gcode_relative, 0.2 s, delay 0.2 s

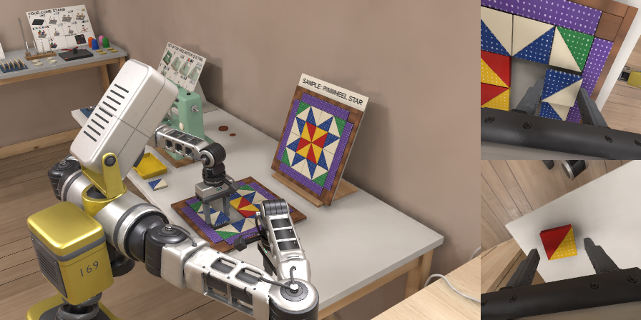R 299 -296 826, 0 0 -100, 40 92 0, 74. L 403 39 821, 0 0 -100, -98 20 0, 55. Base. Camera -389 -931 1658, 60 65 -46, 72 -70 -4

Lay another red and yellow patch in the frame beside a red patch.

T1 G91 G1 X0.1 Y-1.0 Z-2.0
T2 G91 G1 X0.0 Y0.1 Z-1.5 A0.0 B0.0 C0.0 S49.0
